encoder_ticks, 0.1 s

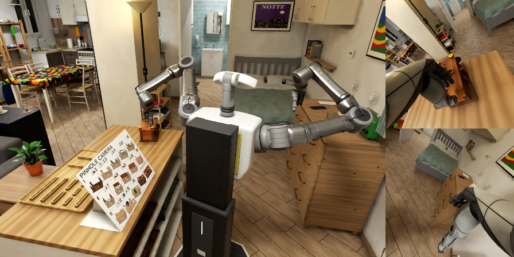R joints 76 71 -31 111 -102 102 -129, 546 -238 327, 0 0 -100, 100 0 0, 104, tips 9 -10 133, 25 112 135, 7 113 135, -11 113 131. L joints 117 47 106 125 -72 -74 -114, 242 619 145, 0 0 -100, -75 -66 0, 31, tips 15 -27 134, 26 -74 136, 7 -74 135, -11 -43 71. Torso joints 696. Base. Camera -930 -368 808, 79 44 -42, 49 -87 0
2912,2855,1695,3311,886,3207,584,104,9,-10,133,25,112,135,7,113,135,-11,113,131,3374,2585,3257,3465,1224,1204,747,31,15,-27,134,26,-74,136,7,-74,135,-11,-43,71,696,0,0,2048

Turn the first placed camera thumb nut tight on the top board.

2913,2854,1695,3311,886,3207,585,104,9,-10,133,25,112,135,7,113,135,-11,113,131,3367,2554,3273,3499,1261,1243,790,31,14,-27,134,26,-74,136,7,-75,136,-11,-43,71,696,0,0,2048
